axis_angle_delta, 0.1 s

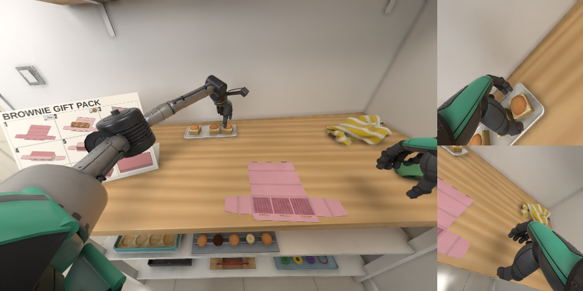R 530 -207 121, -1 0 -100, 95 32 -1, 69, tips 15 5 124, 21 88 126, 4 88 125, -12 89 122, -27 88 110. L 725 326 74, -1 1 -100, -97 -23 0, 71, tips 15 -4 124, 23 -89 125, 6 -90 125, -10 -40 66, -22 -39 60. Base. Head 28 30. Camera 143 42 414, 69 41 -60, 46 -88 -7

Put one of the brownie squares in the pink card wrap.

right position: 0.0 0.1 0.0; rotation: -0.96 0.00 -0.27 0.1; gripper: 6.9; index: 0.0 0.0 0.0; middle: 0.0 0.0 0.0; ring: 0.0 0.0 0.0; little: -0.1 0.3 -0.1
left position: 0.2 0.1 -0.3; gripper: 7.1; thumb: 0.0 0.0 0.0; index: 0.0 0.1 0.1; middle: 0.0 0.0 0.0; ring: 0.0 0.0 -0.1; little: 0.0 0.0 0.0
base: 0.0 0.0 0.0
head: -0.1 0.0
